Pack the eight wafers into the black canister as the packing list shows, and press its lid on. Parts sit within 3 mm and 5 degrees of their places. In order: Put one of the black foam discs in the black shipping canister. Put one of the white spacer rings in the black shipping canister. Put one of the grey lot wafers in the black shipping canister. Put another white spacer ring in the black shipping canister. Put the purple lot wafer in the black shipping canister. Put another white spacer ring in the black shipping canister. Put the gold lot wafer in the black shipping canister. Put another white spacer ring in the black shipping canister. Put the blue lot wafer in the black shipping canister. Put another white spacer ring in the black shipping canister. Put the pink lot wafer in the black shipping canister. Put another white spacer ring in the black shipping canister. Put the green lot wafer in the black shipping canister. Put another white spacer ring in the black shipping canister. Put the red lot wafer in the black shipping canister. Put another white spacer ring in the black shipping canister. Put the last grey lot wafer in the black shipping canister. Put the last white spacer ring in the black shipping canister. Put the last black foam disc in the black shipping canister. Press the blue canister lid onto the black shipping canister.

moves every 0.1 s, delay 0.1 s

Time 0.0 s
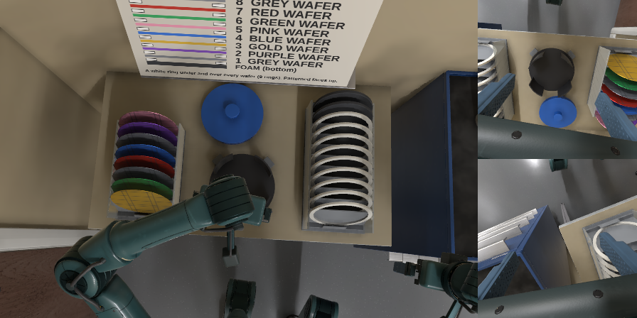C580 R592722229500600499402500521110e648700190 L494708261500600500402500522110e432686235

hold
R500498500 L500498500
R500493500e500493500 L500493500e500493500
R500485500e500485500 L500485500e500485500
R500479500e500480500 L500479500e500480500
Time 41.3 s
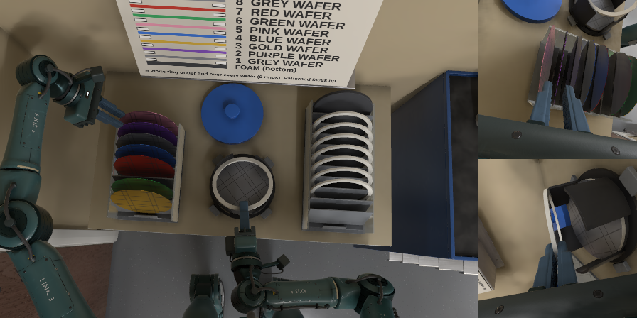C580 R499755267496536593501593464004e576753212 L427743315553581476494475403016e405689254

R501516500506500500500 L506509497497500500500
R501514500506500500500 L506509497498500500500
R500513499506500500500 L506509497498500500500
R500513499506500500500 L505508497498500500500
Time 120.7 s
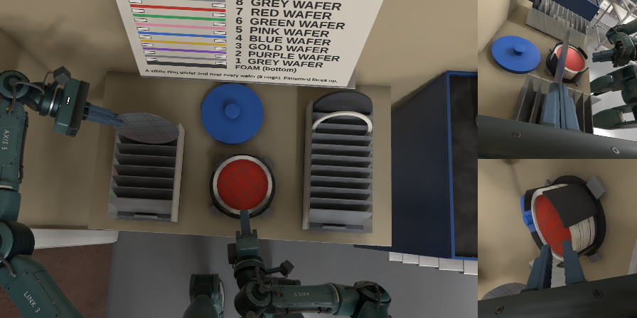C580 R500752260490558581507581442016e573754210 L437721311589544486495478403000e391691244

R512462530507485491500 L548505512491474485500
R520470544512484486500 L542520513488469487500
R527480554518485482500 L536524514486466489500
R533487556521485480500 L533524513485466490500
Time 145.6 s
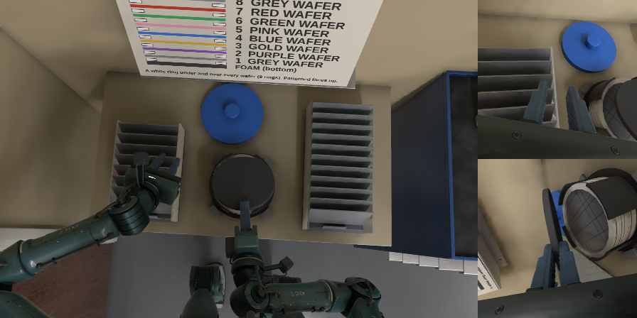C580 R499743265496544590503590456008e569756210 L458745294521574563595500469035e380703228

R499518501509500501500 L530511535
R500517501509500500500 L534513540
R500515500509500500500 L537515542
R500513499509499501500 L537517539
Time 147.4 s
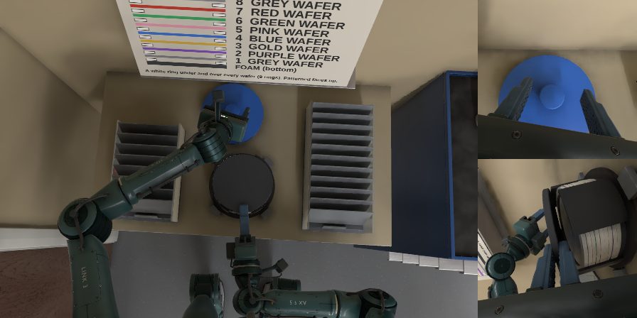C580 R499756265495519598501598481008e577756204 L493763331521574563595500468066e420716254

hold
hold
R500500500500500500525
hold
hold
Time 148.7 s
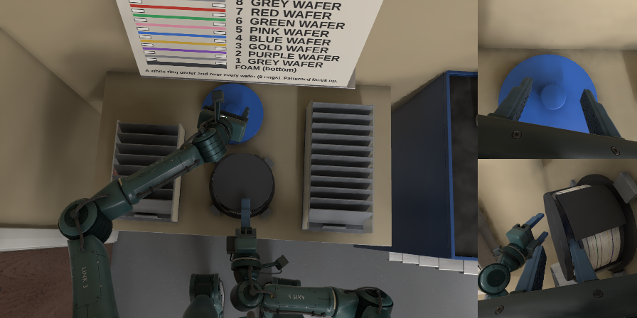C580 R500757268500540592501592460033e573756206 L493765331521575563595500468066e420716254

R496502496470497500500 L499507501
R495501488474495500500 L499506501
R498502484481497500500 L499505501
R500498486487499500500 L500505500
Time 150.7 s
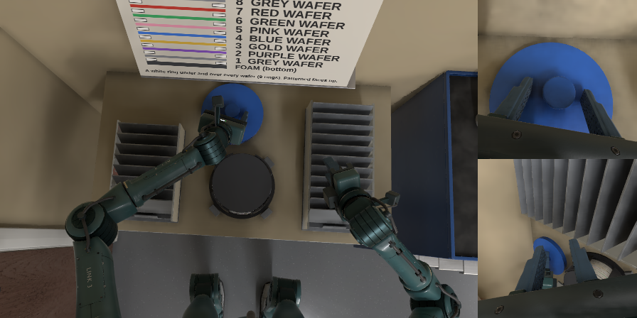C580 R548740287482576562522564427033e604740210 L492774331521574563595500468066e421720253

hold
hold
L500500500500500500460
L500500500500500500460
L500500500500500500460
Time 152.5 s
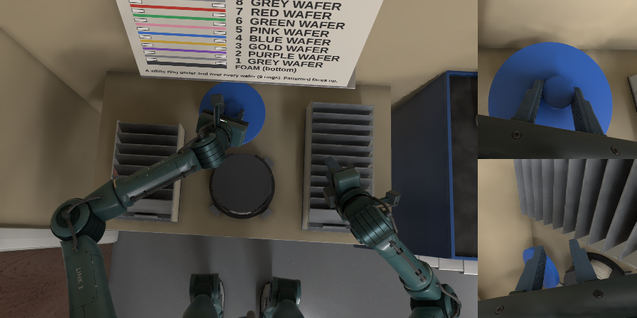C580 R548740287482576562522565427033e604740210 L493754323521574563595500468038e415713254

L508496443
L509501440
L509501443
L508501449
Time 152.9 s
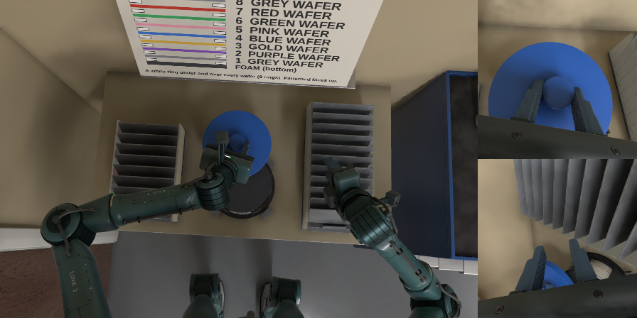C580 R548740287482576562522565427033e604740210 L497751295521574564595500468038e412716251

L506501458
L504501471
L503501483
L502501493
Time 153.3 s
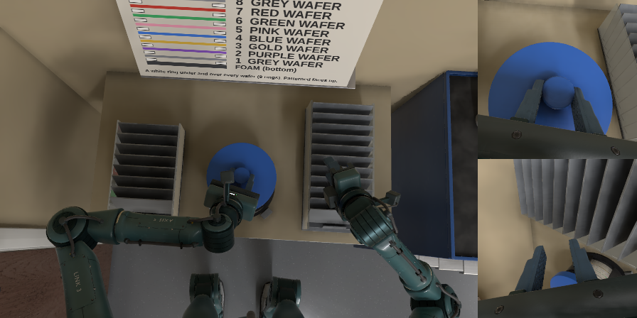C580 R548740287482576562522565427033e604740210 L499751282521574563595500468038e413719250

hold
hold
L500506501
L500512501
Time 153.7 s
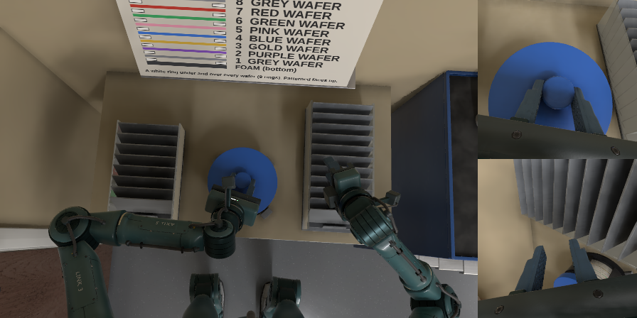C580 R548740287482576562522565427033e604740210 L500751282521574563595500468038e414720250

L500514501
L500513500
L500510500
L500509500
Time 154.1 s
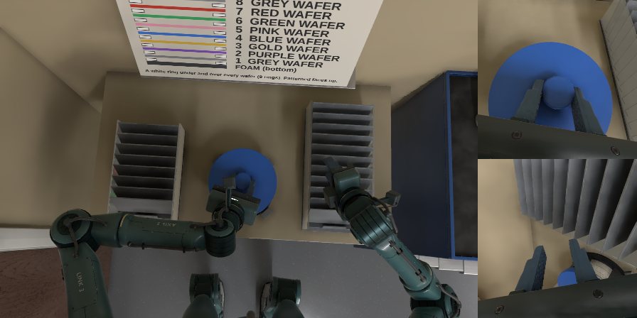C580 R548740287482576562522565427033e604740210 L500757282521575563595500468038e413722248

L500509500
L500508500
L500510500
L500513500
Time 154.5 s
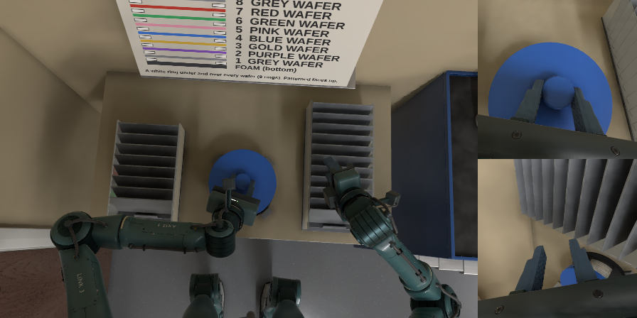C580 R548740286482576562522565427033e604740210 L500759282522573564595500468038e413723248

hold
R501501501
L500508500
L500504500
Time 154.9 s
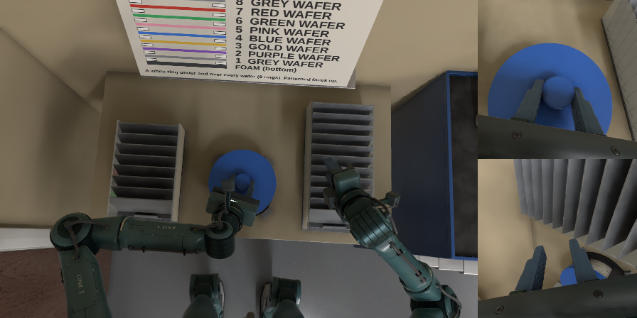C580 R548740286482576562522565427033e604740210 L499759282522573565595500468038e413723247

L500501500
L500499500
L500498501
hold
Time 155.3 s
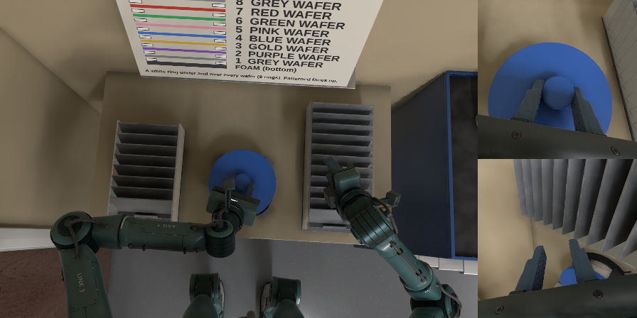C580 R548740287482576562522564427033e604740210 L499759282521574563595500468038e413722248

hold
hold
L500498500500500500518
hold
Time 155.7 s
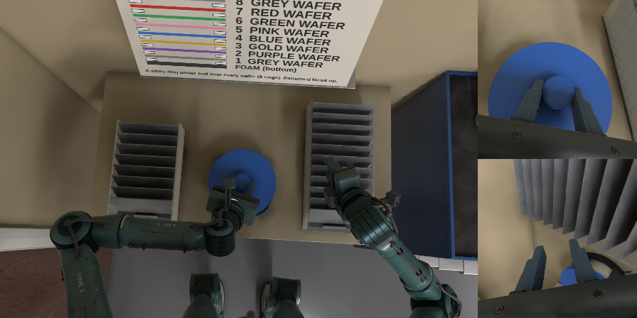C580 R548740287482576562522565427033e604740210 L499759282521575563595500468040e413722248

hold
hold
hold
hold
L500495499
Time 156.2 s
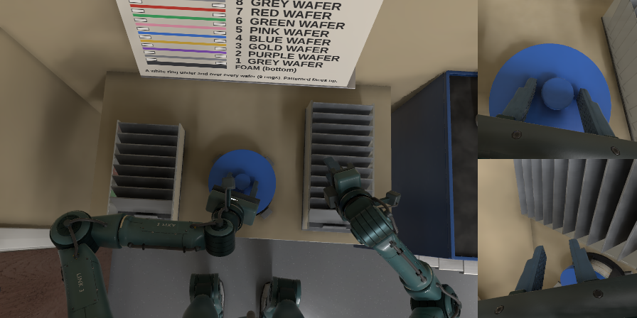C580 R548740287482576562522565427033e604740210 L499759282521575563595500468056e413722248

L500485498
L494476499
L483472500
L468473503
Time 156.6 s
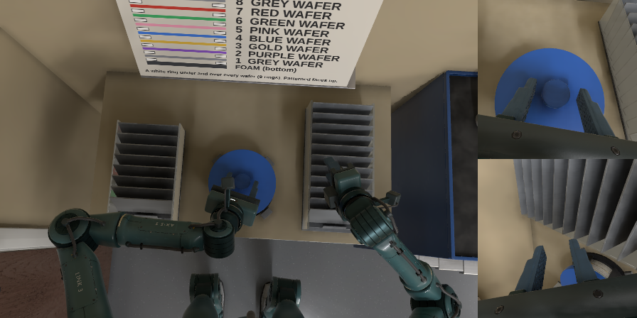C580 R548740287482576562522565427033e604740210 L497751281521575563595500468056e410718249

L454477506
L448481508
L447484509
L454486508
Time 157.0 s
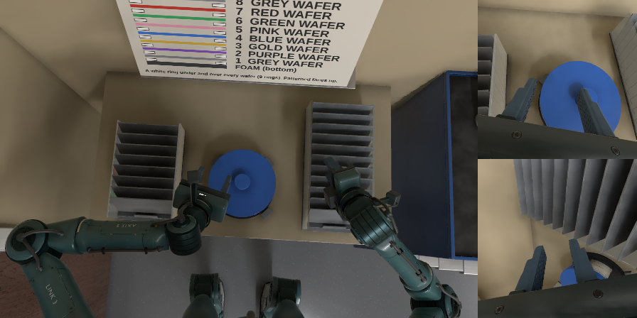C580 R548740287482576562522565427033e604740210 L477741284522575563595499468056e389707238

L468490505
L482495503
L492499502
hold
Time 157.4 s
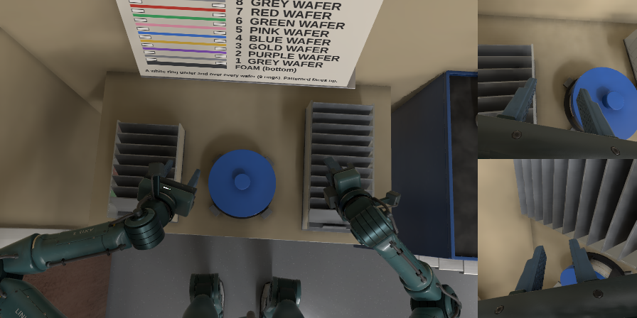C580 R548740287482576562522565427033e604740210 L465738286522575563595499468056e381702230

hold
hold
L500500500
hold
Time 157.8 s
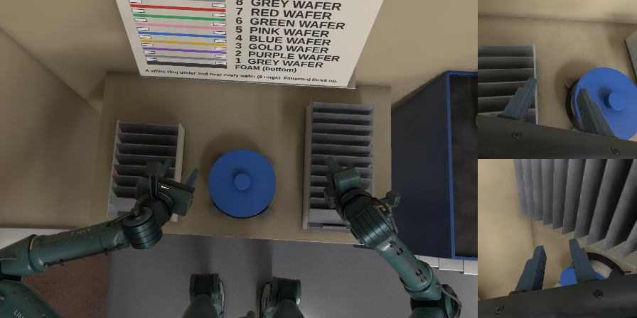C580 R548740287482576562522565427033e604740210 L465738286521575563595499468056e381702230

hold
hold
hold
hold
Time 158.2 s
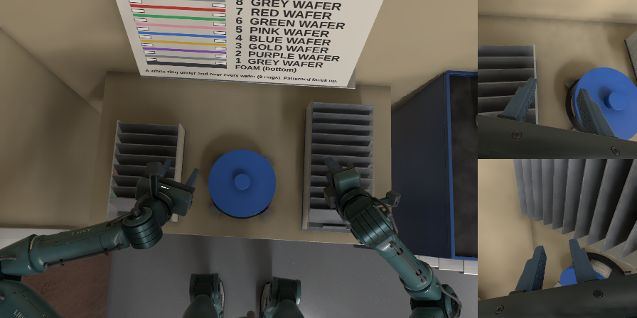C580 R548740287482576562522565427033e604740210 L465738286521575563595499468056e381702230

done
